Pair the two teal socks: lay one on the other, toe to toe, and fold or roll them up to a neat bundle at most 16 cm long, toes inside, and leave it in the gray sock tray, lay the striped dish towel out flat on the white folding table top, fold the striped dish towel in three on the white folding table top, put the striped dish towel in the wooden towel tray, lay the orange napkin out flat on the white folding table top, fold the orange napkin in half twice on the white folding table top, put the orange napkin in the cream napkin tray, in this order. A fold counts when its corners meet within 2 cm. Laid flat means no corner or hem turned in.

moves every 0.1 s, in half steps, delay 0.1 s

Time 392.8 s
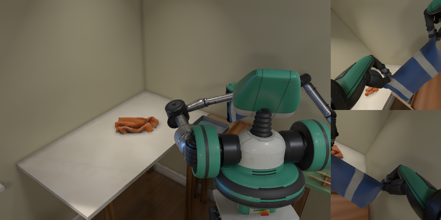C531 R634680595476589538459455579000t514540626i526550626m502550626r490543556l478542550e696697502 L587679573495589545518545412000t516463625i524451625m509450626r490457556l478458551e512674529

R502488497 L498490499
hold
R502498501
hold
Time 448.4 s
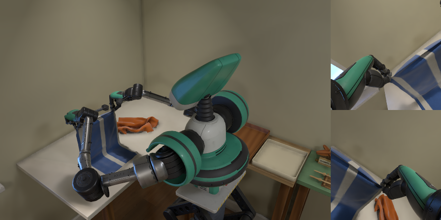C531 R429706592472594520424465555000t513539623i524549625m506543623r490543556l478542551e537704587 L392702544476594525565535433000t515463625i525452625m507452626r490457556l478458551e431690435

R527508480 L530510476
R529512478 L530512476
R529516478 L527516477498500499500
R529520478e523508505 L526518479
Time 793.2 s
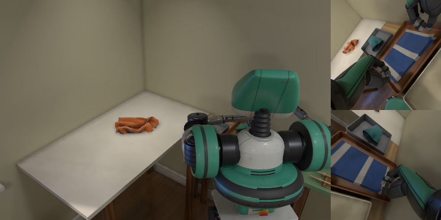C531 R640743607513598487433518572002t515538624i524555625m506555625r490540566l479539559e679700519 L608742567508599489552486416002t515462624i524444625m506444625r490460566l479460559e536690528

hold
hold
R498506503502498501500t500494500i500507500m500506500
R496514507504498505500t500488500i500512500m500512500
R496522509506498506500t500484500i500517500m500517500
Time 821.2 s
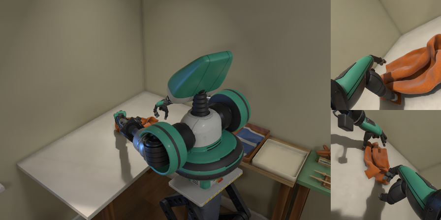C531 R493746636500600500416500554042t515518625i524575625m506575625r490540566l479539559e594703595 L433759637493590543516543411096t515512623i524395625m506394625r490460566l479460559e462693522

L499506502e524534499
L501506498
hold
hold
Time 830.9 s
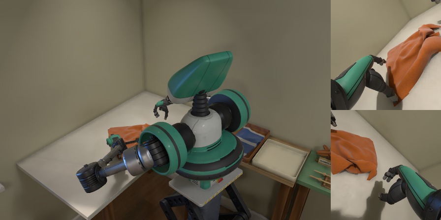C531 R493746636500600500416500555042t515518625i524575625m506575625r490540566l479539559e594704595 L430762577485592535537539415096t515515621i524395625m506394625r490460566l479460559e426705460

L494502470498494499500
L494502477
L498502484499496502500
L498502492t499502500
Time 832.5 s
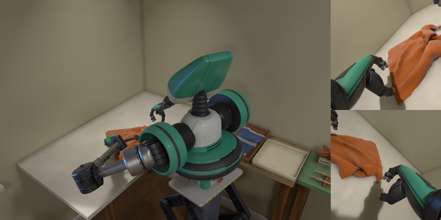C531 R488745621500600500416500554042t515518625i524575625m506575625r490540566l479539559e592706594 L429757570488595527542530414062t515495624i524418626m506419625r490460566l479460559e424701455

R480506442498500499500 L510500480489500495500t500488500i500505500m500504500
R482510443 L515502477489498495500t500499500
R482514443499500497500e482512498 L516502472489498495500t500496499i500507499m500506499r500500498l500500499
R482514443 L517502470490500493500t500497500i500501500m500501500r499500500l500501500
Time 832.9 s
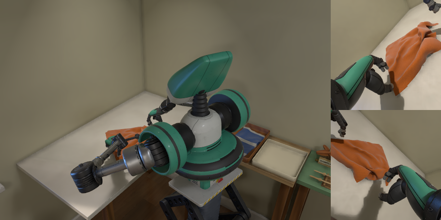C531 R484747608501600499416501554042t515518625i524575625m506575625r490540566l479539559e589709593 L432757565491598519543521413046t515485624i524424626m506424625r490460566l479460559e423699454

R482514448498500499500 L516504472490500493500t500494499i500502499m500502499r500500499
R479518451497498498500 L514504475489500495500t500498500i500498500m500498500r500500501e495488497
R479522458 L510506480487498494500
R478526464 L509508487485498493500
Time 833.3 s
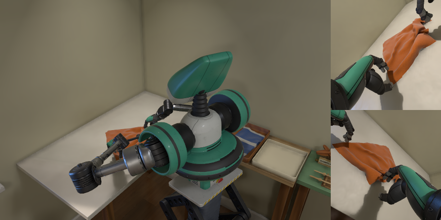C531 R479751597503600498416503554042t515518625i524575625m506575625r490540566l479539559e584713592 L435758559495599512544513411040t515481624i524426625m506426625r490460565l478461559e422697452

R479532470 L508510491484500492500
R480536475 L507512493484500492500
R485530483 L506510494487500494500
R490522486 L502506497491500496500
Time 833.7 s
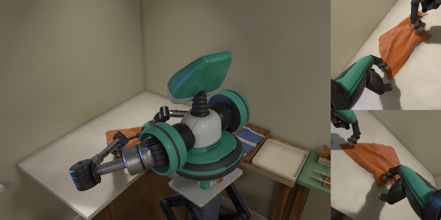C531 R475758591503600498416504554042t515518625i524575625m506575625r490540566l479539559e579718590 L437761556501600500545500411041t515481624i524425625m506425625r490460566l478461559e422696454

R495510492 L501502498
hold
hold
L500500500
R500500500 L500502500
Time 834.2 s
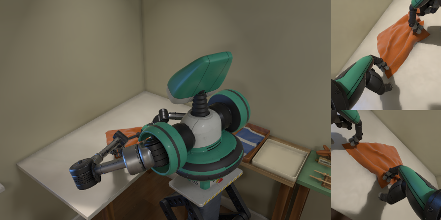C531 R474760590503600498416504554042t515518625i524575625m506575625r490540566l479539559e578719588 L437761556502600497545497411041t515481624i524425625m506425625r490460566l478461559e422696455

R498508499 L500506500
R497516501500502500500 L500512500
R497518501 L502516501
R499518502 L502516501
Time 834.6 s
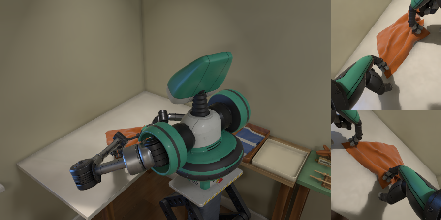C531 R474762590503600498416504554042t515518625i524575625m506575625r490540566l479539559e578720588 L437763556502600497545497411041t515481624i524425625m506425625r490460566l478461559e422697455

R498518499 L500514500
R498516499 L500512500
R498510499 L500508500
hold
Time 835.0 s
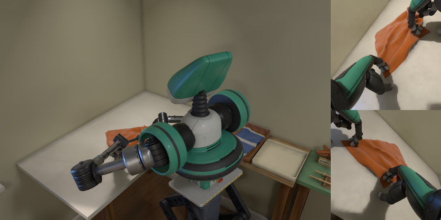C531 R473766590503600498416504554042t515518625i524575625m506575625r490540566l479539559e578721587 L437766556502600497545497411041t515481624i524425625m506425625r490460566l478461559e422698456

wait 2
R500500500
hold
R500502500 L500502500
R500504500
hold
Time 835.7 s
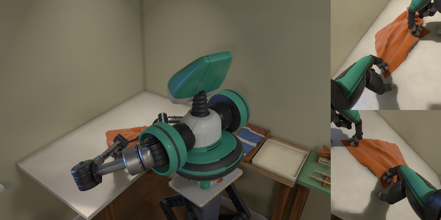C531 R473766590503600498416504554042t515518625i524575625m506575625r490540566l479539559e578721587 L437766556502600498545497411041t515481624i524425625m506425625r490460566l478461559e422698456

R500502500 L501502498i500499501
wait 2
Rm500501501 L500504500
hold
Ri499500501
R500504500
Li501498500 B500500501
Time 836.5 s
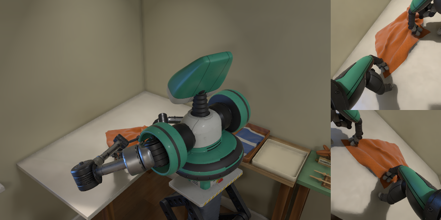C531 R473766589502600498416503554042t515518625i523575626m506575625r490540566l479539559e578721587 L437766556502600498545497411041t515481624i523425626m506425625r490460566l478461559e422698456

Ri500501500 B498500502
B496501503
B494501505
Ri501501500 Li499501499 B493501507
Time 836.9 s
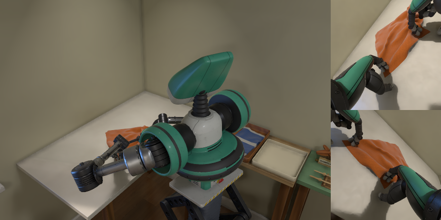C531 R473766588502600498416503554042t515518625i523575626m506575625r490540566l479539559e578721586 L438766555502600498546497411042t515481624i525423626m506425625r490460566l478461559e423698454

Rm501501500 B491501509
R501504498i501500500 Li499502499 B489502511
Li499502500 B488502512
Li500503500 B487502513
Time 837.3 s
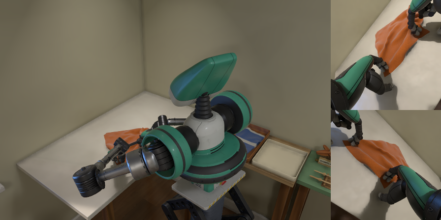C531 R472767583502600498414503551043t515518625i524576626m507576625r490540566l479539559e577721584 L438766548502600498549497413042t515481624i524423625m506425625r490460566l478461559e426698448

Ri500499500 Lm500500501 B485501513
B484502514
Rm500500501 Li500502501 B484502515
B484502515
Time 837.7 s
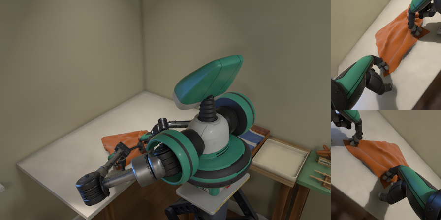C531 R473767575502600499412503548043t515518625i524576625m507576625r490540566l479539559e577721580 L439766539502600498552497415041t515481624i524426625m506425625r490460566l478461559e432698439

Ri500499500m499500501 Li500500501 B484502515
B485502515
Li499500500 B485502514
Li499501499 B486502513
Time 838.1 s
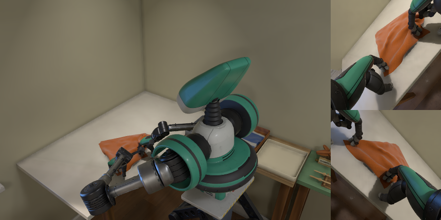C531 R473766566503600499410503544042t515518625i524575625m506575626r490540566l479539559e577721576 L441766529502600498556498417042t515481624i524425626m506424626r490460566l478461559e438698428

B487502513
Rm501500500 B488501512
B489501510
B491501508
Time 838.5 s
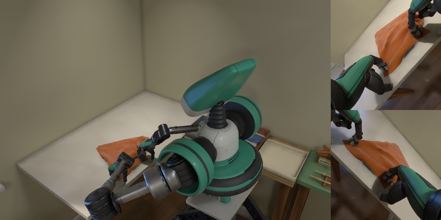C531 R473766558503600499408503540042t515518625i524575625m506575626r490540566l479539559e577721572 L443766520502600498559497419041t515481624i523426625m506425625r490460566l478461559e445698418

Rm500501500 B493501507
B495501505
Li500499500m500500499 B496501503
hold
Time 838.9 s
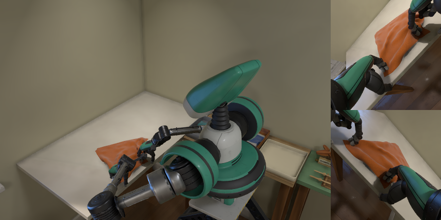C531 R473767555503600499408503539042t515518625i524575625m506575625r490540566l479539559e577721571 L444766516502600498560497420041t515481624i523426625m506425625r490460566l478461559e447698415

hold
Li501500500
Li501501501m500500501
Ri500501500
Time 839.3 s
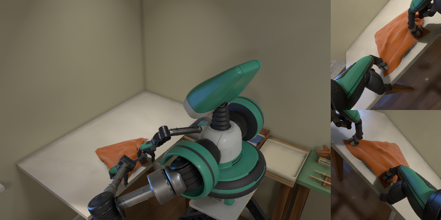C531 R473767555503600499408503539042t515518625i524575625m506575625r490540566l479539559e577721571 L444766516502600498561497421041t515481624i524425626m506425625r490460566l478461559e447698414

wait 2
R500500500500500500500 L500500500500500500500
R503500499 L501502498
R507502497 L505502496
R509502494 L509502494
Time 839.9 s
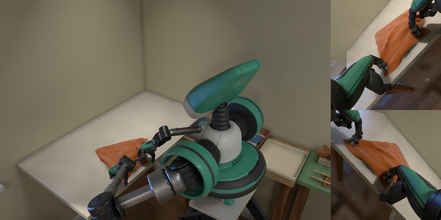C531 R474766555502600499408503539043t515518625i524576625m506576625r490540566l479539559e577721571 L444766516502600499561498421041t515481624i524425626m506425625r490460566l478461559e447698414

R513502492500500500500 L511502490500500500500
R514504490503500507500 L514504490507500504500i499500499
R517506489506500513500i500499500 L516506486512500510500
R518506488508500517500 L517506485516500513500
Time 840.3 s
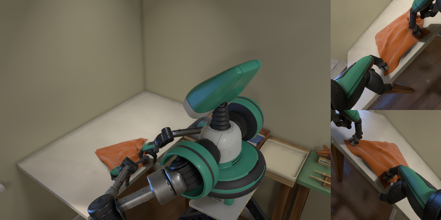C531 R476767553499600501408499539043t515518625i524576625m506576625r490540566l479539559e580722571 L446767514499600502561502421042t515481624i524425625m506425625r490460566l478461559e448699412

R518508488509500520500 L517506485516500513500
R518508488509500520500m500499500 L514506485516500513500
R517508489509500520500 L515508488517500511500
R515508488507500519500 L515508488517500511500
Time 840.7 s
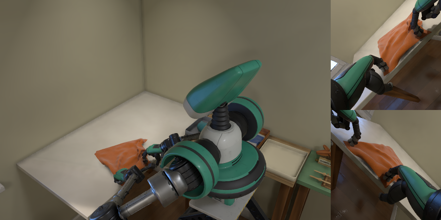C531 R479768551484599507409483538043t515518625i524575625m506576625r490540566l479539559e589723569 L449768511490598514560517422042t515481624i523425625m506424626r490460566l478461559e451701405

R514508490506500516500i500499500 L512506489514500511500
R513506492506500513500 L511506490511500509500
R509506494503500509500 L509506494508500505500m500502499
R505506496501500506500 L505504496
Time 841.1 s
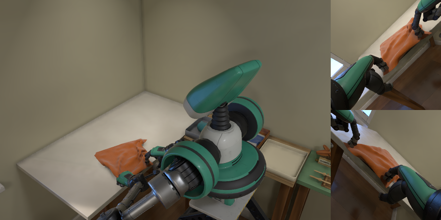C531 R482769549472595512412470537043t515518625i524575625m506576625r490540566l479539559e596724566 L451769509482595524558530424042t515481624i523425625m506424625r490460566l478461559e454703400

hold
L500502500
Rm500498500
Lm500502500
hold
Rt500503500i500497500m500497500 L500502500500500500500t500499500i500501500
R500504500502500504500i500498500m500498500r500500499 L500504500507502504500i500500501m500501500
R500506500505500510500t500509499i500496499m500496499r500500498l500500499 L499504502512502508500t500494500i500502500m500503500r500500499l501499499
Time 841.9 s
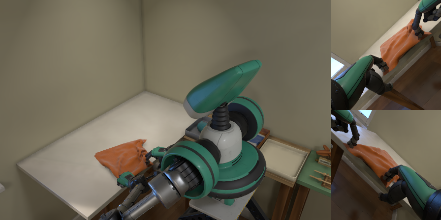C531 R482769549471595512413468537041t515519625i524575626m506575625r490540566l479539559e597724566 L452769509481595526557532425041t515481624i523425625m506425625r490460566l478461559e455704399

R500506500507500512500t500502500i500497500m500496500r500500499l500499500 L500502500512500508500t500497500i500503500m500503500r500500501l500499500
R500504500503500509500t500505499i500496499m500497499l500500499 L499502502507500507500t500496500m500502500r500500499
R500502500501500506500t500498500i500499500m500499500r500500501l500500501 L499500502504500505500t500501500i500501500r500500501l500500501
Rm500499500 Lt500498500i500501500m500501500
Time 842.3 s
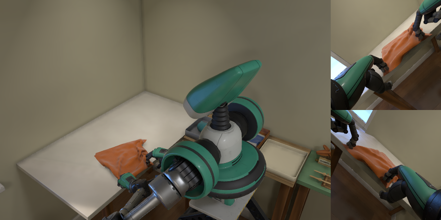C531 R481769549463592515415460536032t515524624i524571625m506572625r490540565l479539559e600725564 L451769510476592532555540427035t515477624i523428625m506427625r490460566l478461559e456705398

R500502500 Lt501492498i500504499m500504499r500500498l501500498
Lt500499500i501500500m500500501r500499500l501500500
Rm500499500 Lt500503501m500500501r500500501
Li500499501r500500501l500500501
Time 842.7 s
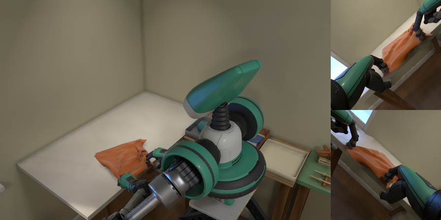C531 R481769549463592516416460535035t515522624i524572625m506572625r490540566l479539560e600725564 L451769510476591533555541427028t516473623i523430625m506429625r490460565l479461558e457705398

Ri500499501m500498501
Lt500501500
R499502502502500501500t500502500i500497500m500497500 L498502499502500501500t500496500i500503500m500504500
R496504502503500507500t500504500i500495499m500495499 L496502502507500504500t500495499m500502499
R495506504506500513500 L496502502512500508500t500490498i500505499m500504499r500500498l500500499
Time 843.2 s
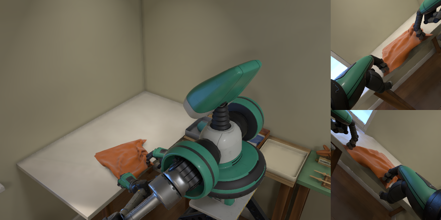C531 R481769549463591516416459535034t515523624i524571626m506571626r490540566l479539560e600725564 L451769510475591533555541427033t515477625i524429626m506429625r490460566l479461559e457706398

R496504502506500513500t500502500m500498500 L498502503512500508500t500499500i500501500m500501500r500500501l500501500
R496504502503500509500t500507498i499495499m500496499r500500498l500500498 L498500503508500505500t500495499i500503499m500503499r500500499l500500499
Rt500501500i499500500m499500500r499500500l500500499 Lt500503501i500501500m500501501r500500501l500500501
Rt500506499i500498500m500497500r500500499l500500499 Lt500498500i500502500m500502500
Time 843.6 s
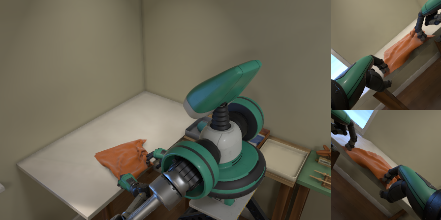C531 R480770550455587519420451533025t515527624i524566625m506567625r490540566l479539559e602727561 L450769510471587540552549431024t515471624i524432625m506432625r490460566l479461559e458707398

Rt500497501i500501501m500500501r500500501l500500501 Lt500493498i499504499m500503499r500500498l500500498
Rt500502500i500499500m500499500 Lt500502500i500499500m500501500r500500501l501500500
Rt500497501i500501501m500501501 Lm500499501r500500501l500500501
hold
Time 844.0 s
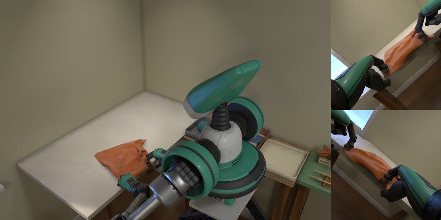C531 R480769550454587519420450533022t515529624i523566625m506566625r490540566l478539559e602727561 L450769511471587540552550431017t515467623i523435625m506435624r490460565l479461558e458707398

L500500500
hold
R499502502502502501500t500503500i500496499m500496500 L499500502502500501500t500497501i500503501m500504500
R498502503502502504500t500504499m500498499 L498500503505500503500t500496500i500504500
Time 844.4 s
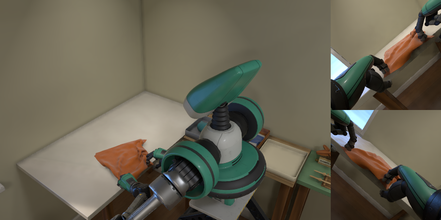C531 R480769550454586520420450534024t515528624i524566626m506567625r490540566l478539559e602727561 L450769511470586541552550431024t515473624i524433625m506434626r490460566l479461560e458708398

R498502503503500507500t500501500i500497500m500499500 L498500503507500504500t500499500i500502500m500501500
R500502504503500507500t500501500i500499500m500499500 L498500503504498505500t500495499i500503499m500504499r500500499l500500499
Rt500507498i499496499m500496499r500500498l501500499 L498500503502498504500t499500500i500501500m500502500
Rt500501500i500499500m500497500r500501500l501500500 Lt500497499m500502499
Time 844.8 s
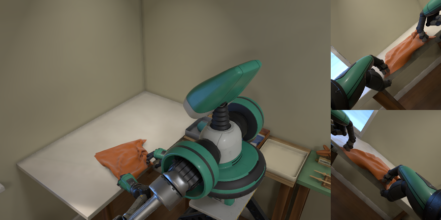C531 R480769550450584522423446533019t515530624i524564626m506565625r490540566l478539559e603728560 L450769511468584543551554433017t515469624i524437625m506437625r490460566l478461560e459709398

Rt500504499i500496499m500498499 L500500500t501492498i499504499m500504498r500500498l501500498
Rt500496501i501500500m500500501r500500501 Lt500500501i500501500m500499500r500500501l501500500
Rt500500501i500499500m500499500 Lm500499501r500500501
Rt500505499i499497499m500497499r500500498l500500498
Rt501511497i499494498m500494498r500500497 Lt500502500i500499500l500500501
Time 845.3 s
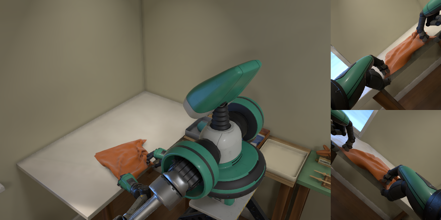C531 R480769550450584522423446533016t515532624i524563625m506564625r490540566l479539559e603728560 L450769511467584543551554433014t515467624i523438625m506438625r490460566l479461559e459709398

R499502502500500500500t500498500i500501500m500499500r500500501l500500501
Rt500497502i500500501m500499501r500500502 Lt500496500i500502500m500502500
R497500501498500496500t500496501i500502500m500501500 L499498502498502499500t500497500i500501500m500501500
R494498501497500493500t500506498i499497499m500497499r500500499l500500499 L497496505496502495500t501492498i500503499m500503499r500500498l500500499
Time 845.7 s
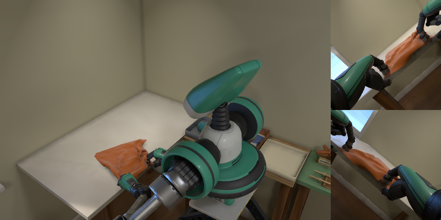C531 R479769551450584522423445533013t515534624i524562625m506562625r490540566l479539559e603728560 L450769511467584543551554433016t515468624i524438625m506438625r490460566l479461560e459709398

R494498501497500493500t501514496i499493498m499493498r500500497l500500497 L497496505494502494500t500499500i500503500m500503500r499500500l500500499
R496498500496500495500t501515495i499492498m499492498l501500497 L498496503t500494499i500502500m500503499r500500499
Rr500500497l501500497 L499496502498500499500t501490497i499504499m500505498r500500498l500500498
Rr500500497 Lt501485495i499506498m500507497r500500497l501500497
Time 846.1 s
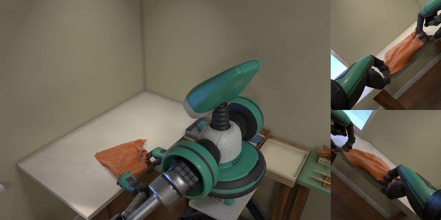C531 R478768551453586520421449534002t516542622i523559624m506559624r490540563l479539557e601727561 L449768512470586541552551431006t515462624i524441625m506441625r490460565l479461559e458708398

Rt501509497i499494498l500500498 Lt501491497i499505499m500504499r500500497
Rr500500497l500500498 L500502500t500496498i500503499r500500497l501499497
Rm500494498l500500498 Lt500498499i500502499m499502499r500500497
R502502501i499493498r500500497l500501498 L500502500498500499500m499502499l500500498
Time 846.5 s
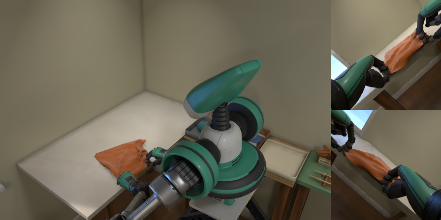C531 R479768551453586520421449534002t516542622i523559624m506559624r490540561l479539555e601727561 L449768512470586541552551431000t516457622i523443625m507443624r490460562l479461556e458708398

R498502503497500491500t501509496l500501498 L498500503492500495500t500492498i499504499m500504499r500499497l500500498
R494500506492500483500r500501498 L497498505485500490500t501489496i499506498m500506498l500500498
R494500506493498481500l500501498 L494498506485500490500r500499498
R495502504495498485500m500494498 L495500504489498491500i499507498r500499498l500499499
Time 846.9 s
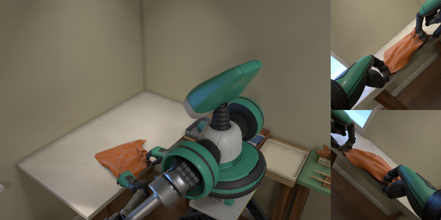C531 R478768551458589517418455535001t516542622i523559624m506558624r491540558l479540552e599726563 L449768512473589536554545428000t516456622i523443625m506443624r490459559l479460553e457707399

Rr499501499l500501499 L497502501493498496500l500499499
R500504500498500496500m500495498 L497502501497500498500l500499499
Rr499501499 Lt500490496r499499499l500499499
Rr500502499 L498504499
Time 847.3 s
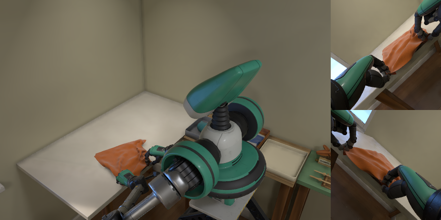C531 R478768551464592515415461535001t516542622i523558624m506557624r490541557l478541551e597725565 L449768513477592531556539426000t516456622i523443625m506444624r490459557l478459552e455706401

Lr500499499
Lr500499499
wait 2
R499490502 L496488502
R498476503e494490513 L493472503
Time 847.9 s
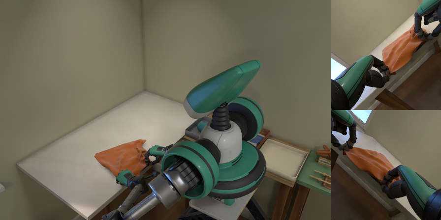C531 R478767551464592515415461535001t516542622i523558624m506557624r490543556l478541551e596725565 L449767513477592531556539426000t516456622i523443625m506444624r490457556l478458551e455706401

R493458507t501510497 L490454508t501490496m500505498e487478501
R489444510 L488444511
R485440512499500497500i500494498 L487440513498500499500
R482440512t501510496m499494497 L482440512t501490496m499505498
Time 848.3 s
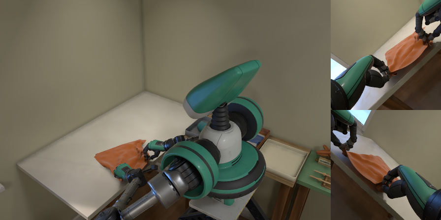C531 R476756553465593515415462536000t516543622i523558624m506557624r490543556l478541551e594722569 L446756515477593531556538426000t516456622i523444625m507445624r490457556l478458551e453701401

R481438514499500497500i499493498 L481438514497500498500
R481440514 L481438514
R480440516499500497500e471480519 L483440515498500499500
R482440517m500494498 L481442514
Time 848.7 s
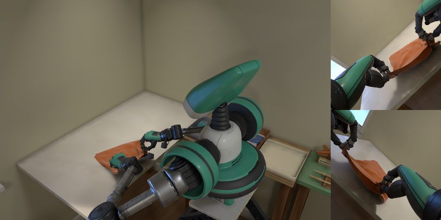C531 R472745556467593514414464536000t516543622i523558625m506557624r490543556l478541551e589720572 L443744518478593529556536426000t516456622i523444625m506445624r490457556l478458551e451697402

R483440515 L483440515
R482440512 L483440515e488474511
R481440514t501511496i499493498 L481440514
R481442514 L480440513
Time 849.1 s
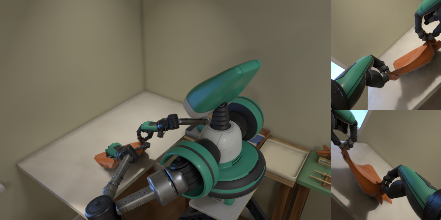C531 R468732559467593514414464536000t516542622i523557625m506557624r490543556l478541551e583716575 L439731521478593529556536426000t516456622i523444625m506445624r490457556l478458551e448692404

R481442514499500502500 L481440514502500501500
R482440512501500503500m500494497 L483440515
R482440512i499493497 L484440514
R482440512t501512495 L484440514
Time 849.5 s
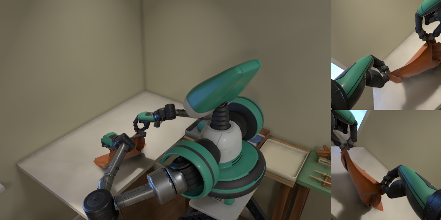C531 R463718563466593515414463536000t516542623i523557625m506556624r490543556l478541551e575712577 L434717524478593529556537426000t516456622i523444625m506445624r490457556l478458551e446687407

R485438512 L485440512502500501500
R487440513501500503500e474476511 L486440510503500502500e492476512
R488440511502500504500 L487440508503500502500
R489440510502500504500 L489438510503500502500
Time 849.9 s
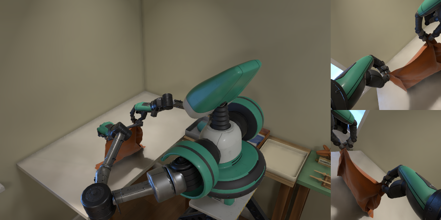C531 R460705565465592515415462536000t516542623i523557625m506557624r490543556l478541551e569707580 L431704527477592531556538426000t516456622i523444625m506445624r490457556l478458551e444682410

R487438508502500504500 L489438510503500502500
R487438508 L487438508503500502500
R490438508501500503500 L488438507503500502500
R492438509501500506500 L490438508503500502500
